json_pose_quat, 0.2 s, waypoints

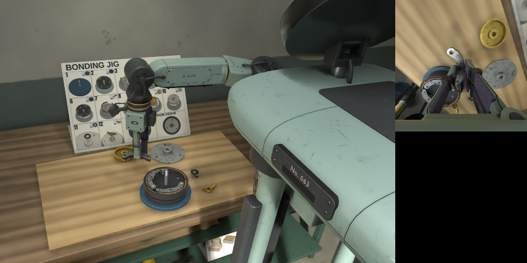R 590 233 106, 1 1 -100, 86 -51 0, 16. Base. Camera -271 462 726, 77 -37 -52, -39 -92 8
{"arm": {"position": [0.590, 0.233, 0.106], "rotation": [0.001, -0.869, -0.495, -0.004], "gripper": 0.016}, "base": [0.000, 0.000, 0.000]}

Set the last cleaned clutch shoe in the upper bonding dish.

{"arm": {"position": [0.570, 0.198, 0.108], "rotation": [-0.001, -0.902, -0.432, 0.003], "gripper": 0.000}}
